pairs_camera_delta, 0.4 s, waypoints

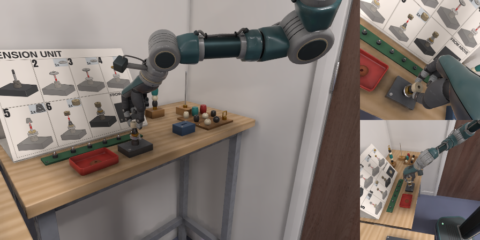R -124 7 670, -3 95 31, -69 -24 68, 7, tips 12 31 125, 19 62 125, 7 44 70, -10 42 63, -22 40 57. Base. Camera 1154, 2 -95 -31

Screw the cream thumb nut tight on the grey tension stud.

position x=+0 y=+0 z=+0 grip=+3 thumb thumb_x=+5 thumb_y=-4 thumb_z=+0 index index_x=-4 index_y=+3 index_z=+0 middle middle_x=+0 middle_y=+0 middle_z=-1 ring ring_x=+0 ring_y=+0 ring_z=+0 little little_x=+0 little_y=+0 little_z=+0 | base forward=+0 left=+0 turn_left=+0.0
